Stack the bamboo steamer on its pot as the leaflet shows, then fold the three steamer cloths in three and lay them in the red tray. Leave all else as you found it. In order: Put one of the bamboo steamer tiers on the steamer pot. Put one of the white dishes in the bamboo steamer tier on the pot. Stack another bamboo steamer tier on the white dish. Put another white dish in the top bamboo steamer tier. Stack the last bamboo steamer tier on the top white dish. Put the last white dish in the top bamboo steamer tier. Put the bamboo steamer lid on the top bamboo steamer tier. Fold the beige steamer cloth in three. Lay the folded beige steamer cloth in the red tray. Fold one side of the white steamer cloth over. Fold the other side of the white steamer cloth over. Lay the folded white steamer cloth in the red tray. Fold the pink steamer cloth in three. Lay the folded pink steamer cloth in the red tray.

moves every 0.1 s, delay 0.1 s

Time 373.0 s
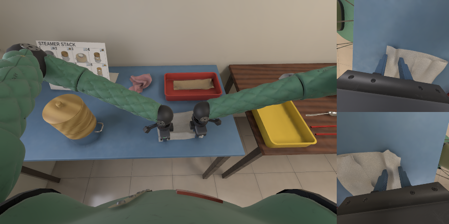C555 R537689342500600500513500401026e647575333 L493689337500600500488500599031e381580353 E500555

R500504503500500500493 L498502503
R500504503 L498502503500500500494
R499504502501501500495 L498502503
R499504502 L499502503501500500496
R499504502500500500496e496500504 L499502502501500500493
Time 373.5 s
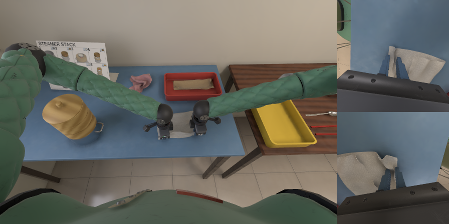C555 R537689344499600500512500401014e647575334 L493689339500600500488500599018e381579353 E500555

R499504502 L498502502500500500495
R499504502500500500497 L497501503500500500496
R499504502 L497501503
R500504502 L498502502
R500504501501500500497 L499502501501500500497
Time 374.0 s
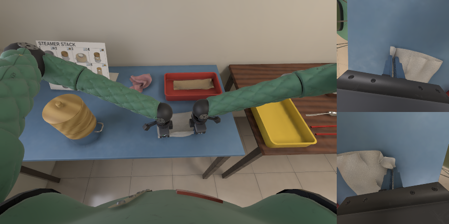C555 R536689345499600499512500401005e646574334 L493689340500600500488500599005e381579353 E500555

hold
L499501500
L499501500500500500500
hold
hold
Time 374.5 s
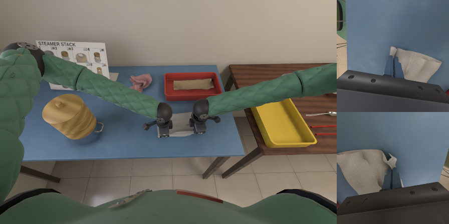C555 R536689345499600500512500401002e647574334 L493689340500600500488500599002e380579353 E500555

hold
hold
R499499501499499500500 L499498501499499500500
R498494503497498499500 L498494503498498500500
R497490504497497499500 L498491503498498499500
R497487503497497499500 L498489503498498499500
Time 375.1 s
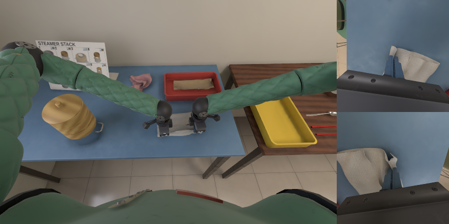C555 R536688346500600497515497401002e646573334 L492687341500600498486502599002e380578352 E500555

R498488503497498499500 L498489501497498500500
R498490504497499500500 L498490502497499500500
R498491506496500500500 L498491503496499499500
R498492508496500499500 L498492505496499499500
R497492509496500499500 L498493506495500499500
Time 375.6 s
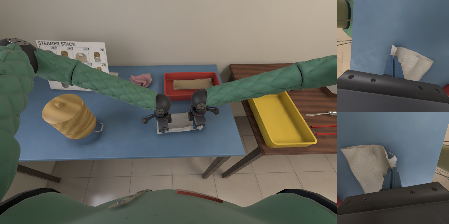C555 R535683349501600491517491402002e645569336 L491683343501600492483508598002e377575351 E500555

R497492509496500499500 L497494507495500499500e499496500
R498493508496500499500e491495508 L497495507495500499500e499496500
R498494508495500499500 L498496506495500499500e499498500
R498494508495500499500 L498497507495500499500
R498495509495500499500 L498497507495500499500
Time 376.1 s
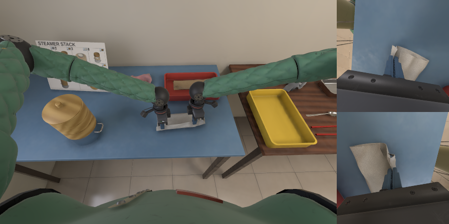C555 R534680354502598482517482403002e642566339 L491680347503598482483518597002e375572351 E500555

R498496510494500499500 L498497507495500499500
R498496509495500499500 L499498507495500499500
R498497504497500499500 L499498504
hold
L499499498500500500500
